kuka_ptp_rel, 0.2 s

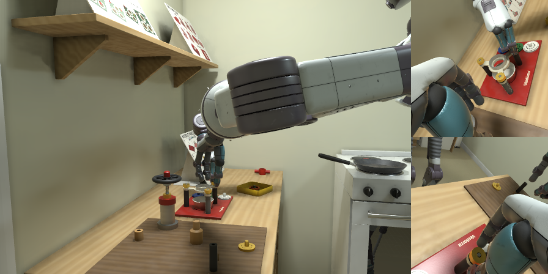R joints 86 33 -75 62 110 -91 -101, 755 -196 111, -1 -1 -100, -59 81 0, 19, tips 21 31 153, 23 85 155, 9 54 93. L joints 95 45 -91 112 57 -54 38, 678 50 187, -1 0 -100, -80 60 0, 49, tips 21 -23 153, 30 -93 155, 6 -93 154. Torso joints 520. Base. Camera 281 1089 457, 37 -92 -12, -93 -37 -1

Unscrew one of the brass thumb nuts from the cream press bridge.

R: PTP_REL {A1 0.28, A2 -0.37, A3 -0.61, A4 -0.50, A5 0.25, A6 0.00, A7 -0.24}
L: PTP_REL {A1 -0.10, A2 0.18, A3 -0.02, A4 -0.22, A5 0.25, A6 0.34, A7 -0.35}
L: GRIP(49.4)
